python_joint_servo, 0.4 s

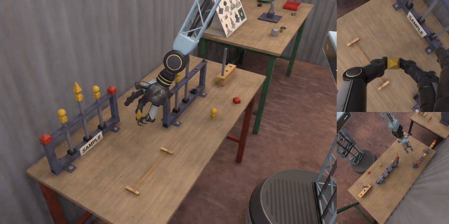R joints -6 57 13 98 16 -4 50, 842 249 204, 46 25 -85, 56 -83 6, 8, tips 0 -17 175, 30 95 176, 0 14 177, -30 95 176. Torso joints 689. Base. Camera 519 1135 964, 18 -77 -61, -97 -23 0
arm.servo_j([-0.107, 0.986, 0.219, 1.710, 0.274, -0.072, 0.865])
arm.gripper.move(0.008)
arm.move_thumb(0.000, -0.017, 0.175)
arm.move_index(0.030, 0.095, 0.176)
arm.move_middle(0.000, 0.014, 0.177)
arm.move_ring(-0.030, 0.095, 0.176)
torso.move(0.689)
base.move(0.000, 0.000, 0.000)

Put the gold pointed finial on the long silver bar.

arm.servo_j([-0.172, 0.810, 0.077, 1.871, 0.435, -0.086, 0.979])
arm.gripper.move(0.000)
arm.move_thumb(0.000, -0.007, 0.171)
arm.move_index(0.030, 0.094, 0.176)
arm.move_middle(0.000, -0.002, 0.170)
arm.move_ring(-0.030, 0.095, 0.177)
